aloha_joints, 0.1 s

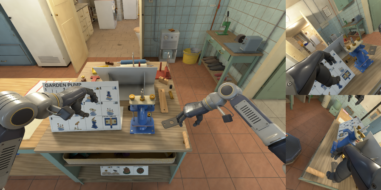R joints 55 64 -76 77 95 -82 -68, 495 -222 169, 0 0 -100, 11 99 0, 50, tips 15 15 124, 24 80 126, 7 79 125, -10 40 66, -22 39 59. L joints 66 51 -55 126 56 -83 18, 460 205 333, 25 -18 -95, -92 26 -29, 46, tips 15 -16 124, 24 -77 126, 6 -77 125, -10 -40 66, -21 -39 59. Torso joints 671. Base. Head 0 43. Camera 117 0 717, 73 0 -68, 0 -100 0
[1.158, 0.886, -0.968, 2.192, 0.971, -1.449, 0.306, 0.48, 0.015, -0.016, 0.124, 0.024, -0.077, 0.126, 0.006, -0.077, 0.125, -0.010, -0.040, 0.066, -0.021, -0.039, 0.059, 0.963, 1.112, -1.328, 1.344, 1.664, -1.423, -1.179, 0.52, 0.015, 0.015, 0.124, 0.024, 0.080, 0.126, 0.007, 0.079, 0.125, -0.010, 0.040, 0.066, -0.022, 0.039, 0.059, 0.671, 0.000, 0.000, 0.000, 0.001, 0.750]

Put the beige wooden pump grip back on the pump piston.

[1.158, 0.888, -0.967, 2.192, 0.972, -1.450, 0.307, 0.48, 0.015, -0.016, 0.124, 0.024, -0.077, 0.126, 0.006, -0.077, 0.125, -0.010, -0.040, 0.065, -0.021, -0.040, 0.059, 0.951, 1.070, -1.370, 1.262, 1.665, -1.429, -1.343, 0.52, 0.015, 0.015, 0.124, 0.024, 0.080, 0.126, 0.007, 0.079, 0.125, -0.010, 0.040, 0.065, -0.021, 0.039, 0.060, 0.670, 0.000, 0.000, 0.000, 0.001, 0.750]
